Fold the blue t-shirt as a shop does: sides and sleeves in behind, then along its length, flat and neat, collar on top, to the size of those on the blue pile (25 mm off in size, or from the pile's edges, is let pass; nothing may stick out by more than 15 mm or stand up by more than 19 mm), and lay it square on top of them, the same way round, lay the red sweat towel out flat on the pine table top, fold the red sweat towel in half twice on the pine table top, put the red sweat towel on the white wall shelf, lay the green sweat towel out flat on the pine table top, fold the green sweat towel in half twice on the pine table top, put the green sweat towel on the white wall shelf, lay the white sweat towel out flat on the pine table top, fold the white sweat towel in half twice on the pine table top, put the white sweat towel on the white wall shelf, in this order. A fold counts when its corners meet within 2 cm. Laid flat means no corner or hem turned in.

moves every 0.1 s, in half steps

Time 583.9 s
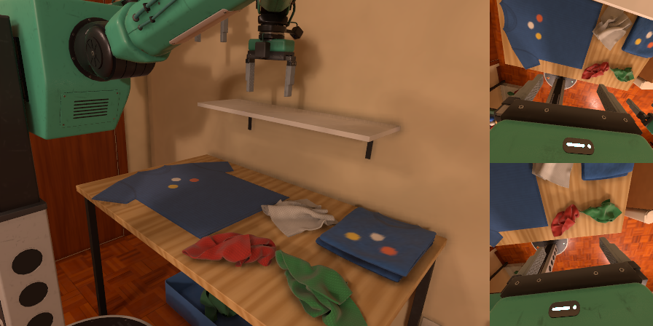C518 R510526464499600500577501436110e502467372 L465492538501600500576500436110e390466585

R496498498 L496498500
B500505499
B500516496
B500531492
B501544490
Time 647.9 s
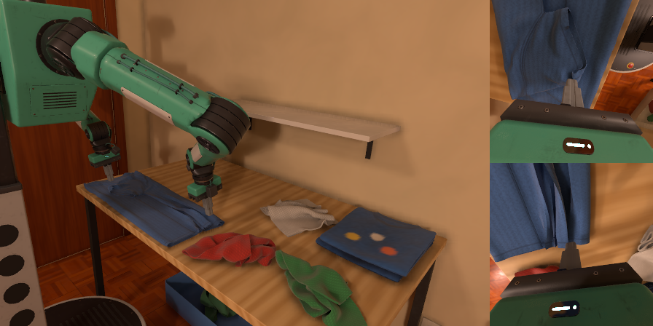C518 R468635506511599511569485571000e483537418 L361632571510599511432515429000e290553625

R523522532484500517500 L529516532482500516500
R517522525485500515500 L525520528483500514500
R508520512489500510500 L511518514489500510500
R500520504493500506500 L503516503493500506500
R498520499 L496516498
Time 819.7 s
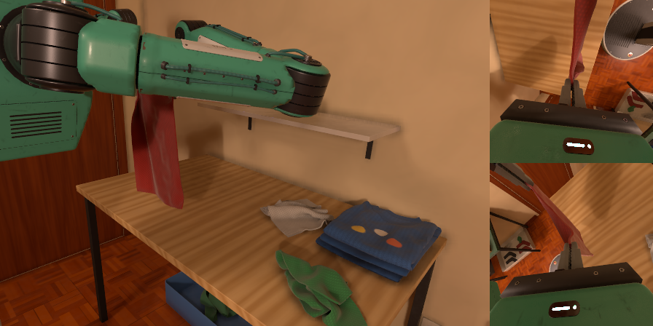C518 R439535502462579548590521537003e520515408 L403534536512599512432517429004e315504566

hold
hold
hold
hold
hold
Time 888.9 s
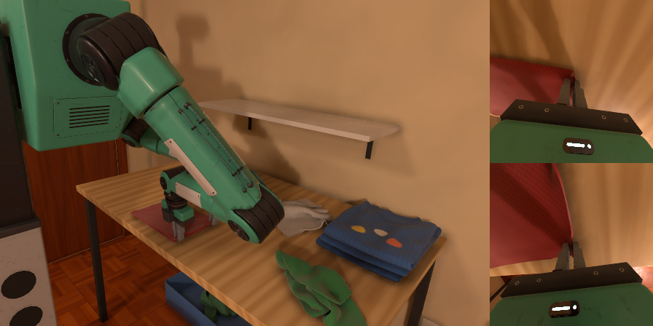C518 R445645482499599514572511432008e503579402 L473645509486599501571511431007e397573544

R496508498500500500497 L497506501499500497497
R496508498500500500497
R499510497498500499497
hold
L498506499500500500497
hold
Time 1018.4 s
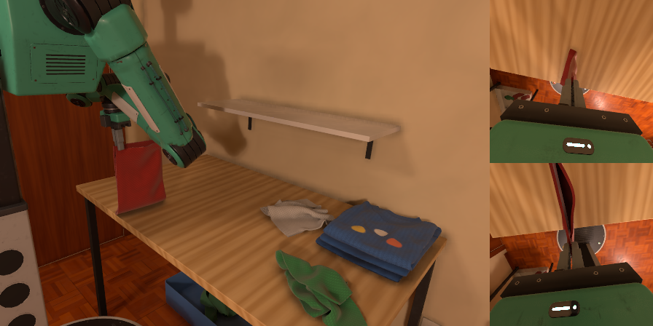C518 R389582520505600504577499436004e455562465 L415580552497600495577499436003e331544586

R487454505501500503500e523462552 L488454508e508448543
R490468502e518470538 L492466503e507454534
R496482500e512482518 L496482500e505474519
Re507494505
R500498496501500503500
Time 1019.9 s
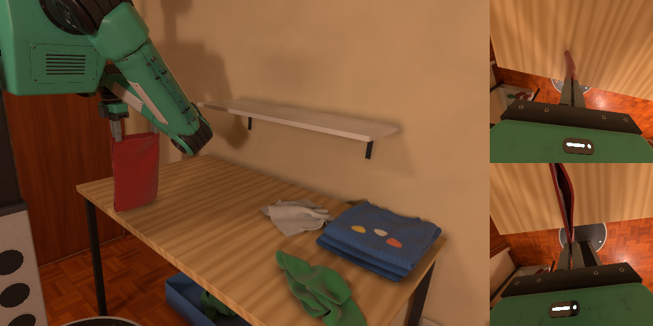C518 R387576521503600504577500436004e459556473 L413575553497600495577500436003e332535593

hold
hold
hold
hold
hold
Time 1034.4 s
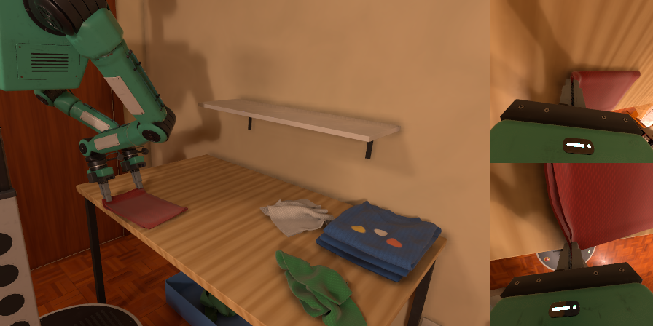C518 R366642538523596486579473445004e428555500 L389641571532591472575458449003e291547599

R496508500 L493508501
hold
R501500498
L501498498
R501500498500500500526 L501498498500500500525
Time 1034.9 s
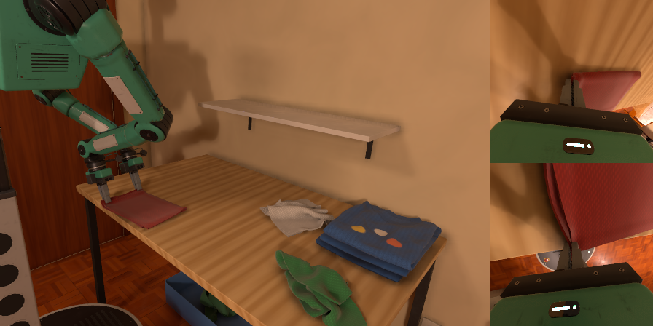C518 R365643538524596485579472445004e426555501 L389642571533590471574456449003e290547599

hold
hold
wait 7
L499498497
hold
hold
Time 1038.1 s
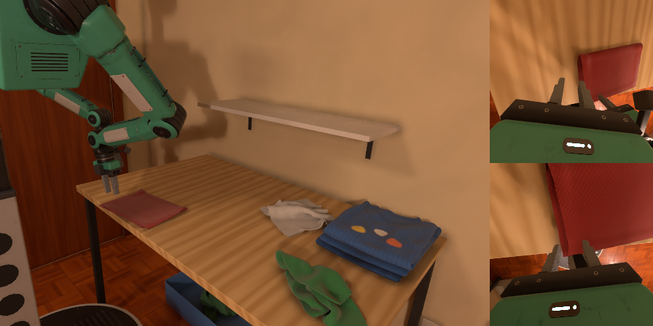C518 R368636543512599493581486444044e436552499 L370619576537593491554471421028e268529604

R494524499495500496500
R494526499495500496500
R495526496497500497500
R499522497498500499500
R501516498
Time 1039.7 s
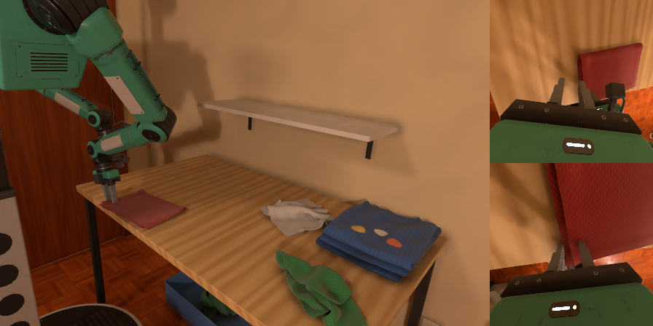C518 R367646544515598489581481444029e428555500 L370619576537593491554471421028e268529604

R502508495500500500496
hold
R504506495500500500496
hold
R504506495498500499497
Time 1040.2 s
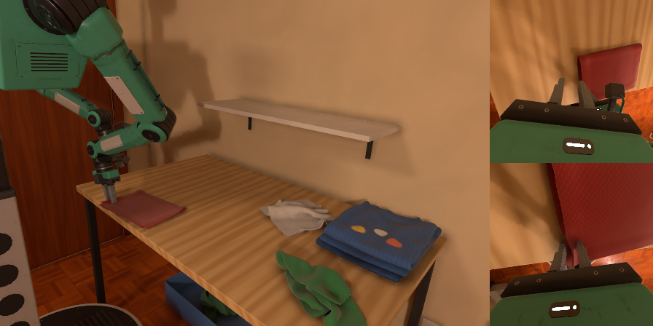C518 R367646544515598490581482444022e429555500 L370619576537593491554471421028e268529604

hold
hold
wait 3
R502506496501500498504
hold
hold
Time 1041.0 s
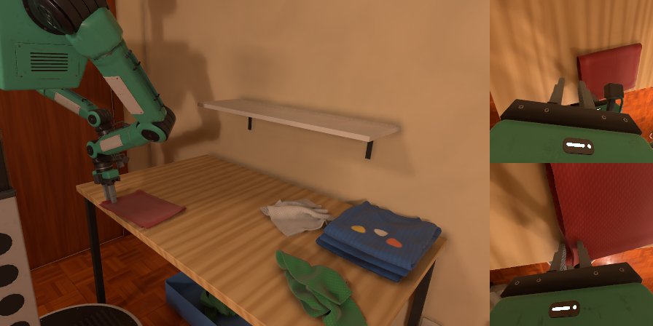C518 R367646544516598489581480445023e428555500 L370619576537593491554471421028e268529604

R502506495502500501497
hold
hold
R504506495502502505500
R503506497506500511500e521500492
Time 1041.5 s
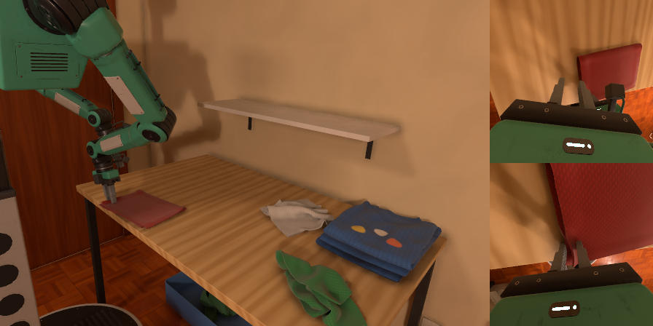C518 R367646544514598490581483444021e429555499 L369619576537593491554471421028e268529604

R502504496511500516500
R502502496514500519500
R503502497515500522500
R503500497516500522500
R502500496516500522500
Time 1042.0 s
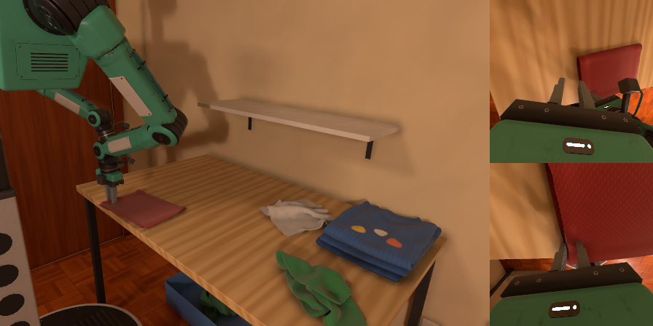C518 R367645544497600502582504443020e439555492 L370619576537593491554471421028e268529604

R502500496515500522500e536500468
R502500496512500518500
R502500496510500513500
R501502498506500507500
hold
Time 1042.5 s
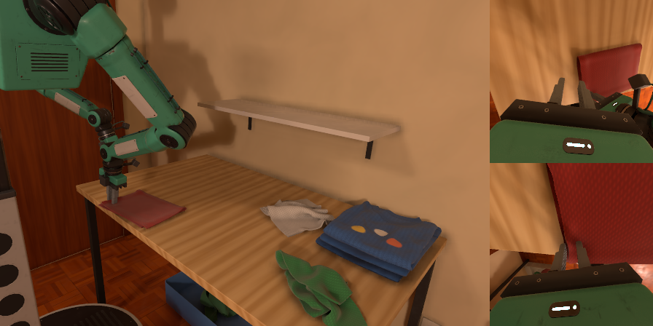C518 R367644544483598512581520445020e446556486 L370619576537593491554471421028e268529604

hold
R502502496502500501495
hold
R501504498500500500495
R499502497
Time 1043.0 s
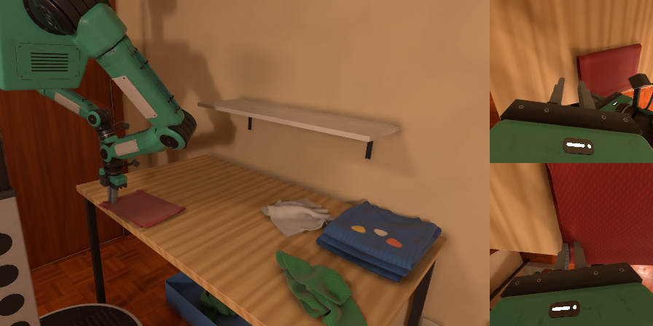C518 R367645544483598512581520445011e446556486 L370619576537593491554471421028e268529604

R499502497500500500497
hold
R499502497500500500497
hold
R499504497501500503497
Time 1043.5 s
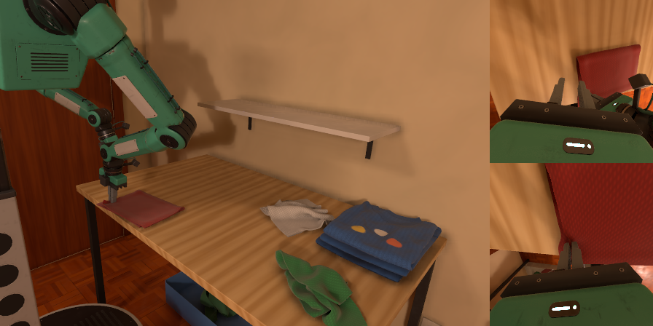C518 R367644544483598512581520445003e446555486 L370619576537593491554471421028e268529604

hold
R499504497500500500500
R499504497500500500504
hold
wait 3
R499500497499502497500
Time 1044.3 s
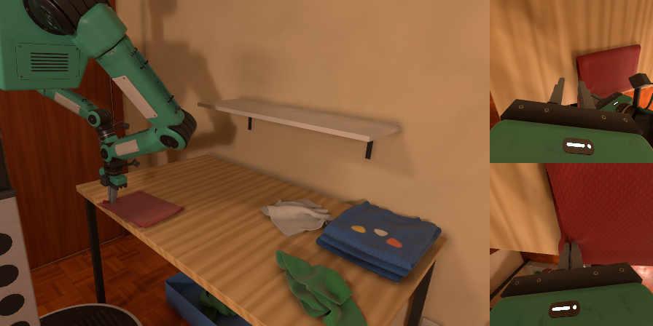C518 R367644544483598512581521445003e446556485 L370619576537593491554471421028e268529604

R499498497497502497500
R499494497496500494500
R499488497496500494500
R499484497494500493500
R499484497494500493500
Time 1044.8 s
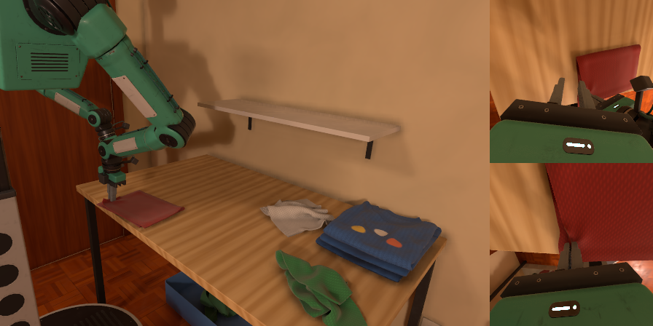C518 R367642544488599508581515443003e445555488 L370619576537593491554471421028e268529604

R501486498496500494500
R501492498498500495500
R501496498
hold
R501498498
hold
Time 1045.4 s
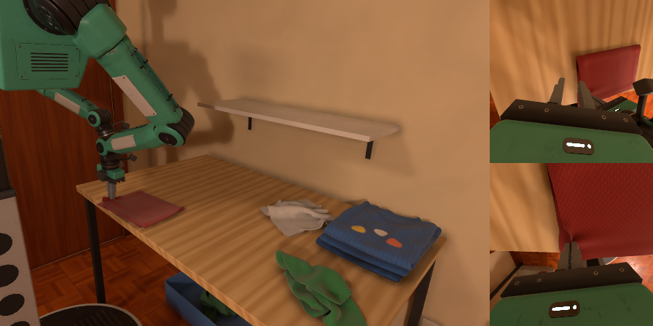C518 R367640544491599506582511443003e444554490 L370619576537593491554471421028e268529604

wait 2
R498492499499500497500
R498486499497500497500e500492515
R498478499497500497500e500488520
R496472498496500494500
R494470499496500494500
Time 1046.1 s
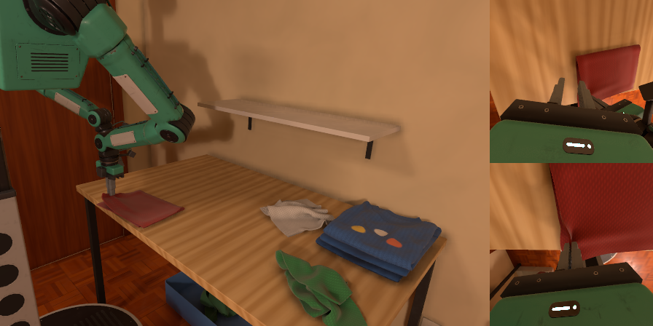C518 R367636544494600504582507443003e444552493 L370619576537593491554471421028e268529604

R494470499496500494500
R496470500496500494500
R494470499494500493500
R492472499494500493500
R494472499495500491500
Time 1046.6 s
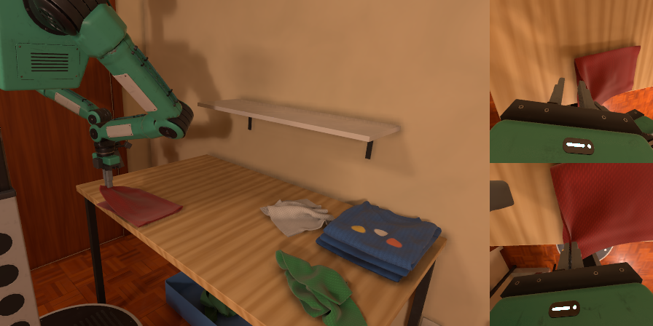C518 R365629545500600500582500443003e442551497 L370619576537593491554471421028e268529604

R494470499495500491500
R492470499494500493500
R494476499494500493500
R496484498496500494500e491490520
R497492497
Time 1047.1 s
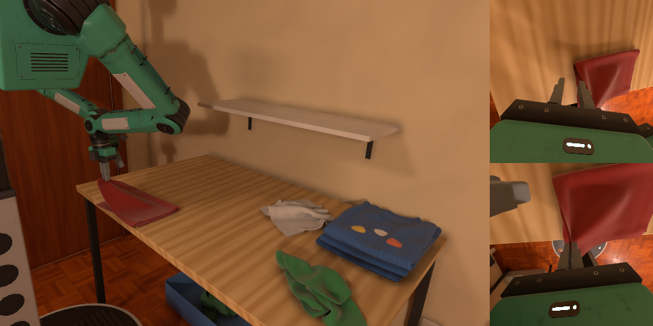C518 R363622545507600495582492443003e439548502 L370619576537593491554471421028e268529604

R499496497
hold
hold
R501506498499500497500
R501516498
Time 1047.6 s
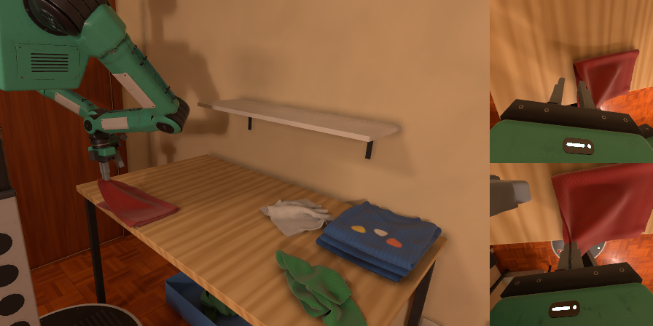C518 R363623545508600494582490443003e439548503 L370619576537593491554471421028e268529604

R500524496498500495500
R498530495496500494500
R498534495496500494500
R499532497496500494500
R499532497496500494500
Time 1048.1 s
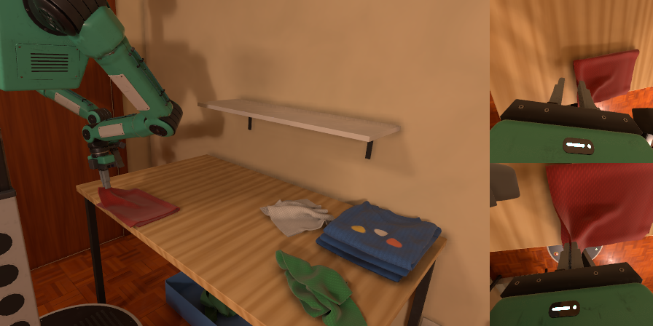C518 R363632545513599491581484444003e433551503 L370619576537593491554471421028e268529604

R498532495494500493500
R500528496496500494500
R499518497
R499508497499500497500
hold
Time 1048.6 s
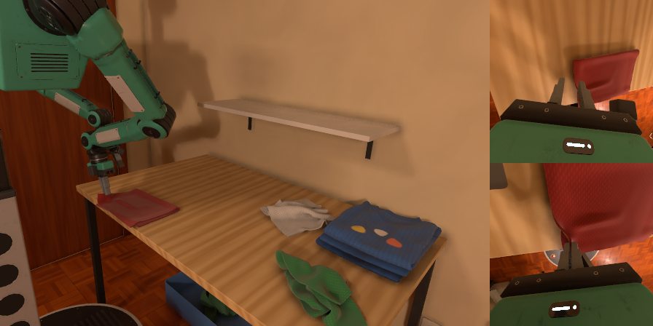C518 R362637545517598488580479444003e428553503 L370619576537593491554471421028e268529604

R501498498
Re502494505
hold
hold
R500502496
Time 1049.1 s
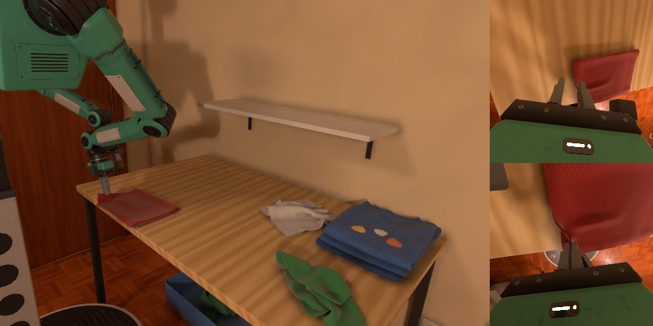C518 R363637545517598488580479444003e428552504 L370619576537593491554471421028e268529604

R498506495
R495512496499502497500
R495514496498504495500
R495516496498504495500
R497516497497502497500
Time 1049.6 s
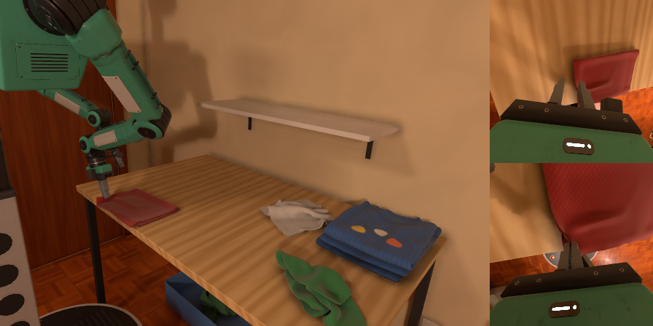C518 R361641544520597486578476443003e424553504 L369619576537593491554471421028e268529604

R500512496499502497500
R500506496
hold
hold
R498500499498500499500
hold
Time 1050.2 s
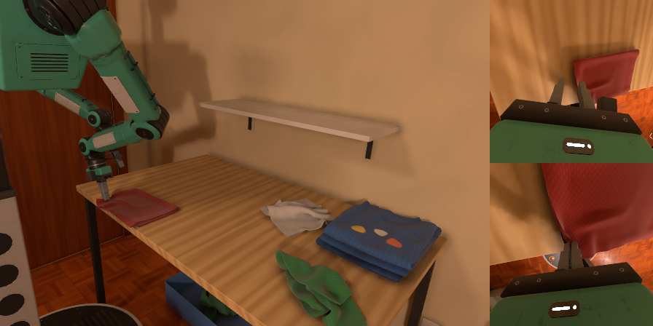C518 R361643544521597485578474443003e422554504 L370619576537593491554471421028e268529604

R501498498500500500523
hold
hold
hold
hold
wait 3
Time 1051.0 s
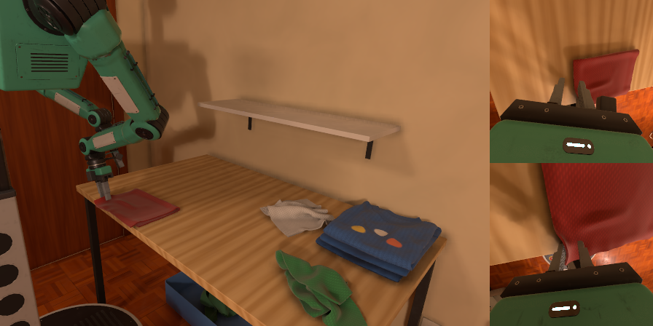C518 R361643544521597485578474443026e422554504 L370619576537593491554471421028e268529604

R498492499502500501500
R497486501503500503500
R498478504504500506500
R500474504504500506500
R504472506504500506500
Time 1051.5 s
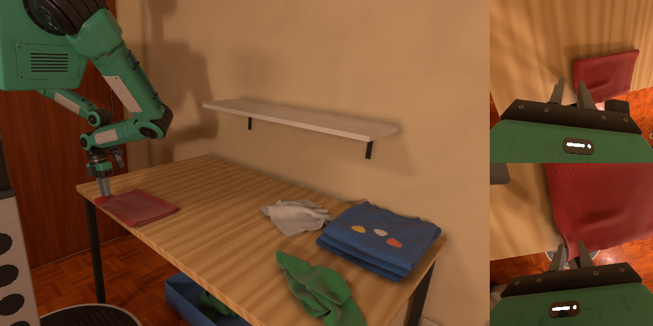C518 R361638545517598487579479442026e425553503 L370619576537593491554471421028e268529604

R506474507505500504500e522486505
R508478508505500504500
R506486507
R504492502
hold
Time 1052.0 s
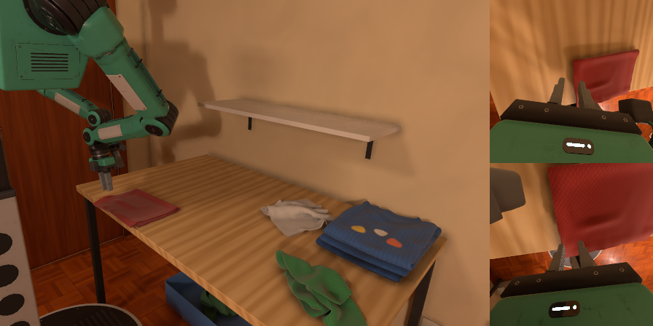C518 R363634547514598490579482442026e429551504 L370619576537593491554471421028e268529604

hold
hold
Le508490512
Le517482521
Le520478524
Le520478524
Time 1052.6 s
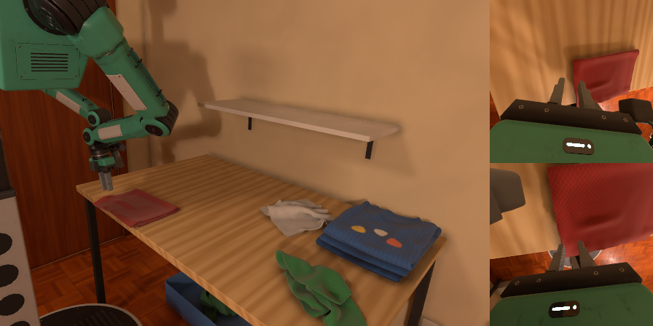C518 R363634547514598490579482442026e430551504 L370619576537593491554471421028e271526607

Le521478522
R503496499501500503512 L491496500501502498510e512476518
R509492500 L473494506505506498500e488474508
R517484501503502503500 L453492512511512494500e460470496
R523476503504502506500 L434490517517516490500e438460488
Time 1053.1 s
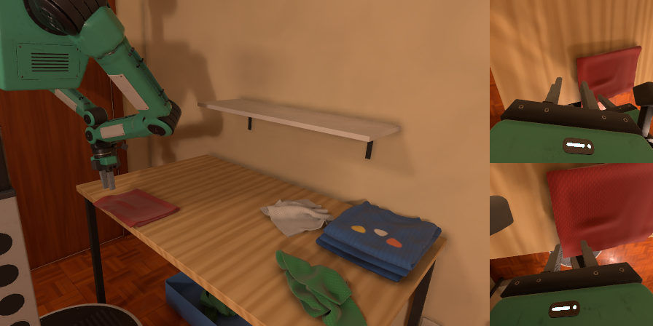C518 R364632548512599491579484441038e432550503 L364618578538592493549474417038e269519610

R528476506504502506500 L424490515521520487500e431456483
R526480509504502506500 L432490505521522487500
R524488510502502505500 L446494494522522490500
R520494515500502504500 L458498482529516493500
R518498519 L465500470534512493500
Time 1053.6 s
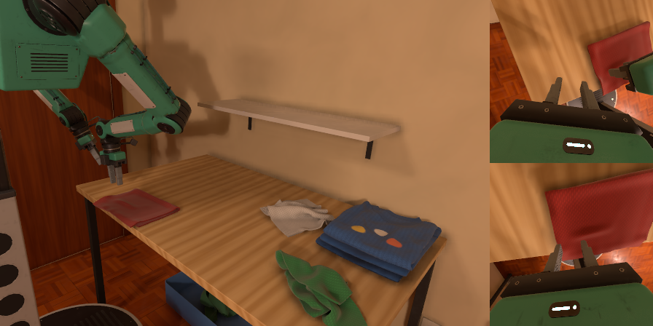C518 R371628551507599492579490439038e440548502 L347617579547588505531489405038e254512605

R516498518499502502500 L468502464535512494500
R515498520 L467504461537512494500
R516500522497502501500 L467506460537510496500
R515500522 L468508458537510496500
R515500522499500502500 L470512459537510494500
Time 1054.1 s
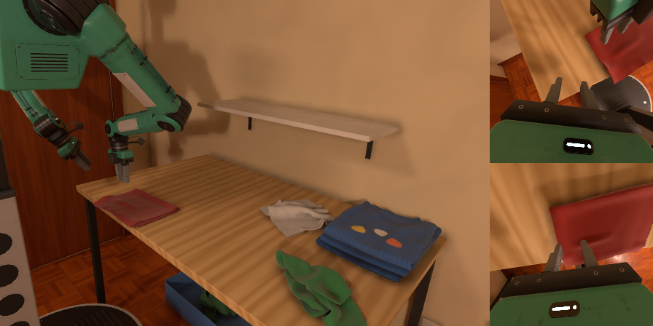C518 R375629557506599490578490438038e440547503 L338618569553580529521521404038e249519597

R513500521499502502500e496490514 L471512457537512494500e500544470
R510500522499502502500 L473512456537512494500
R511500520 L477514462537510496500
R509500519499500502500 L480516461537510496500
R508500517499502502500 L485514465537512494500
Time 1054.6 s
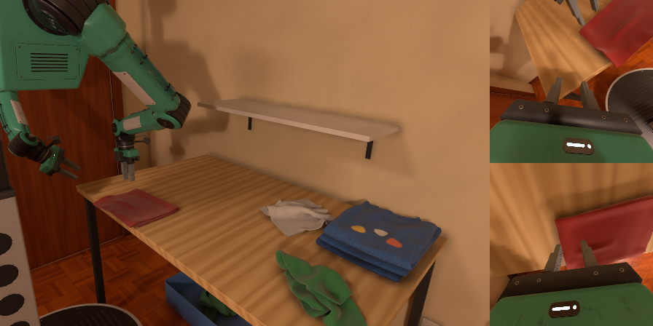C518 R378629563504599489578490438038e439545506 L331623559560564548513552415038e249532587

R508500517499502502500 L492514468537512494500
R507500514 L497516472537510496500
R505500513499502502500 L503518477537506501500
R502502510 L511518481538504503500
R503504508 L519522476537502505500
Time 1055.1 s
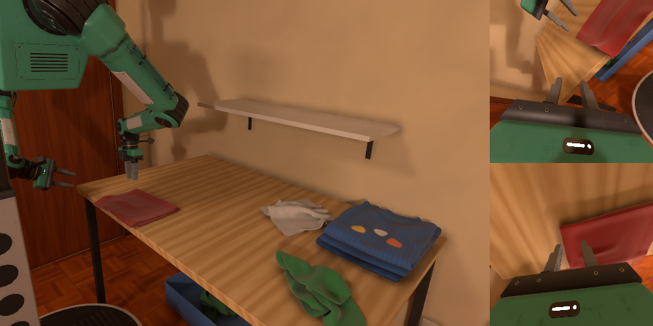C518 R380630568502599488577491437038e437545507 L331628552566543562508578438038e253545576

R503504508 L524524469537500505500e541560450
R505504509 L531526463539500506500
R503506508 L539530460538500508500
R502508505500502500500 L544534454538500508500
R500508504 L548534451536500507500
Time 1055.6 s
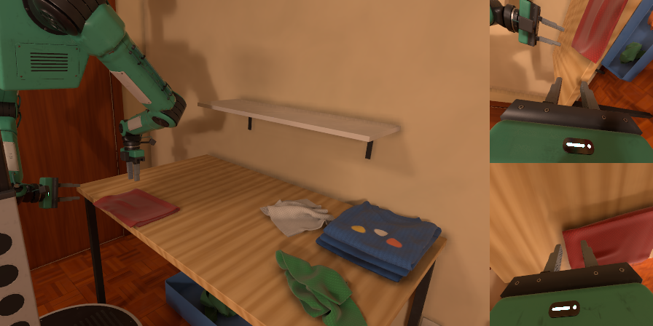C518 R381632571502599488576491436038e435545508 L340636543564522574503595469038e265562559

R499508506 L552536446536498507500
R500508504501500498500 L550534450534498506500
R499506502 L539526460526500505500e566534444
L527518473518500504500e553522469
L512508488e527510488
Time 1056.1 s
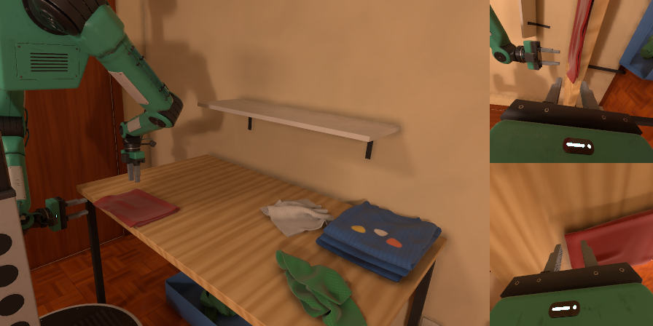C518 R381634572503599488576490436038e432545509 L351644531563504578498600497038e283574541

L502500495502500501500
L499498497
hold
hold
R499504497 L504500500
